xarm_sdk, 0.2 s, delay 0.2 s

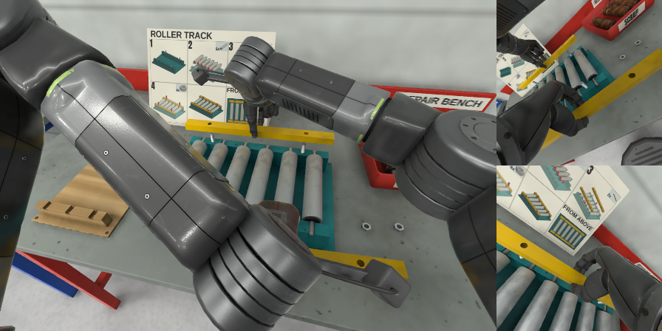R 637 107 112, 0 0 -100, 100 -2 0, 20, tips 15 28 124, 24 62 126, 7 63 125, -10 42 56, -22 42 51. L 334 15 94, 1 0 -100, -100 2 -1, 20, tips 16 -28 124, 23 -64 125, 6 -63 125, -10 -43 56, -22 -42 51. Base. Camera 161 19 462, 69 16 -71, 20 -98 -3
right.set_servo_cartesian([637.3, 106.8, 112.1, 180.0, 0.1, 88.7])
right.set_gripper_position(177)
right.move_thumb(15.4, 27.6, 124.1)
right.move_index(23.9, 62.4, 125.5)
right.move_middle(7.2, 62.9, 125.1)
right.move_ring(-10.4, 42.3, 55.7)
right.move_little(-22.0, 42.3, 50.9)
left.set_servo_cartesian([333.6, 15.1, 94.3, -179.4, 0.0, -91.0])
left.set_gripper_position(177)
left.move_thumb(16.3, -28.4, 124.0)
left.move_index(22.8, -63.8, 125.2)
left.move_middle(6.4, -63.1, 125.0)
left.move_ring(-9.9, -42.7, 56.1)
left.move_little(-21.9, -41.9, 50.6)
base.move(0.0, 0.0, 0.0)

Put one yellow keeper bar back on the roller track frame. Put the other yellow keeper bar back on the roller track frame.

right.set_servo_cartesian([635.9, 107.2, 108.5, 180.2, 0.1, 88.8])
right.set_gripper_position(49)
right.move_thumb(18.5, 57.7, 112.9)
right.move_index(21.5, 46.3, 119.7)
right.move_middle(5.9, 48.0, 118.1)
right.move_ring(-10.6, 42.6, 55.6)
right.move_little(-21.6, 42.3, 50.7)
left.set_servo_cartesian([333.5, 14.8, 95.5, -179.4, 0.1, -91.0])
left.set_gripper_position(47)
left.move_thumb(19.8, -58.5, 112.0)
left.move_index(20.9, -47.2, 119.2)
left.move_middle(5.5, -49.7, 118.5)
left.move_ring(-10.0, -42.9, 56.1)
left.move_little(-21.6, -41.9, 50.5)
base.move(0.0, -0.1, 0.0)
